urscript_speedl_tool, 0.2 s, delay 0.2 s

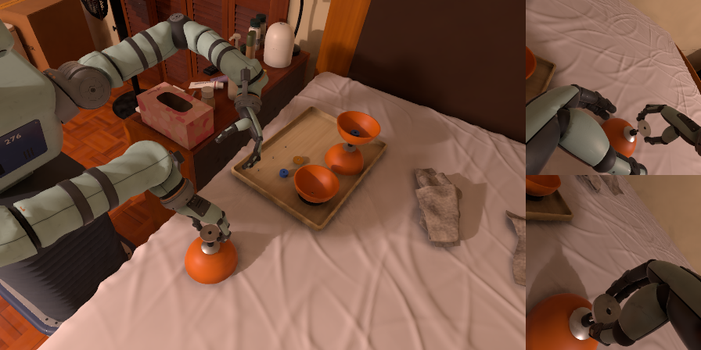R -60 572 353, 3 100 2, 94 -2 -34, 36, tips 12 14 104, 17 63 106, 3 63 106. L -22 481 505, -59 26 -77, -76 -48 43, 70, tips 13 2 105, 18 -80 105, 3 -81 105. Base. Camera 687, 7 74 67, 100 -9 0

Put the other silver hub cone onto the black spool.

speedl(in_tool([-0.004, -0.001, 0.021, 0.00, 0.00, 0.00]), a=5) # right
rq_move(186) # right
set_thumb([0.000, 0.000, 0.000]) # right
set_index([0.000, 0.000, 0.000]) # right
set_middle([0.000, 0.000, 0.000]) # right
speedl(in_tool([0.000, 0.000, 0.000, 0.00, 0.00, 0.00]), a=5) # left
rq_move(32) # left
set_thumb([0.000, 0.000, 0.000]) # left
set_index([0.000, 0.000, 0.000]) # left
set_middle([0.000, 0.000, 0.000]) # left
set_base([0.000, 0.000, 0.00])
